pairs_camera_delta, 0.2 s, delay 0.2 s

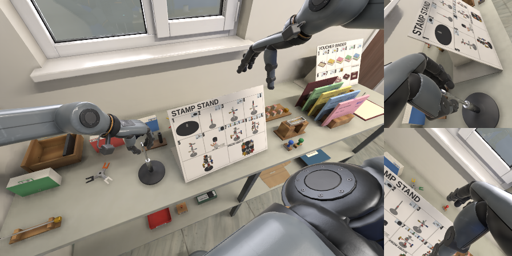R 195 -159 491, 0 70 72, -49 -62 61, 96, tips 17 -13 122, 29 106 124, 6 107 125, -18 107 121. L -169 67 548, 0 70 72, -70 51 -50, 19, tips 17 -28 123, 25 -64 124, 6 -64 125, -13 -40 66. Base. Camera 618, 0 -70 -72

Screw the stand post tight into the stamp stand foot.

R: position x=+0 y=+0 z=+0 | L: position x=+0 y=+0 z=+0 rotation rx=+0.0 ry=+0.0 rz=+0.1 grip=-11 thumb thumb_x=+0 thumb_y=-5 thumb_z=+0 index index_x=+0 index_y=+6 index_z=+0 middle middle_x=+0 middle_y=+8 middle_z=+0 ring ring_x=+0 ring_y=+0 ring_z=+0
